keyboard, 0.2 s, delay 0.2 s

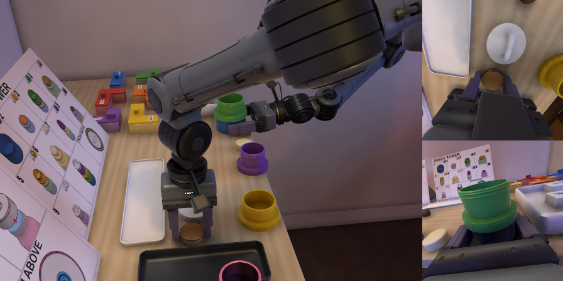R 34 537 1024, -98 9 -18, -18 0 98, 81. L -53 538 589, 0 100 1, 100 0 9, 51. Base. Camera 557, -2 50 86, 100 3 0

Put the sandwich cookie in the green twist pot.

R> x9 L> x6
